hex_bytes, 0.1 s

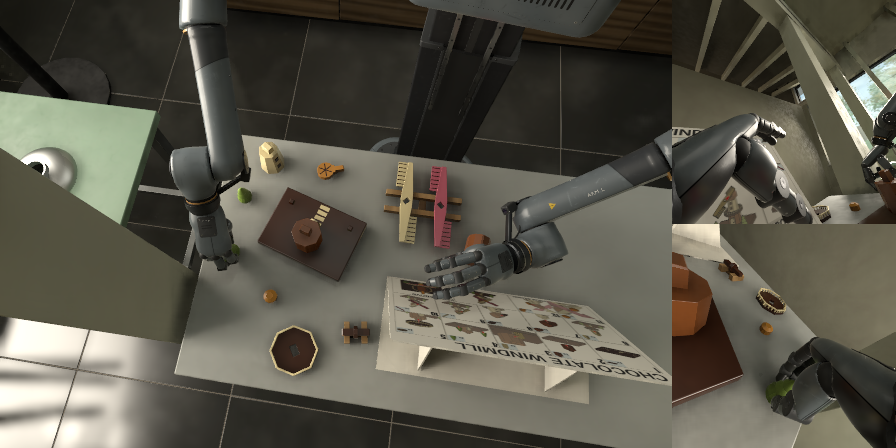R -250 931 248, -1 100 0, 11 0 -99, 18, tips 17 29 123, 25 64 125, 6 63 125, -13 40 63. L 165 805 175, -93 34 -14, 27 89 37, 96, tips 17 13 122, 29 -106 123, 6 -107 125, -18 -107 121. Base. Camera 957, -2 95 31, 100 2 0

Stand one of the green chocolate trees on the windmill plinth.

8128057A87E880D800F80800800800800800800800800800800800800800800800800800800000800800800800800800800800800800800800800800800
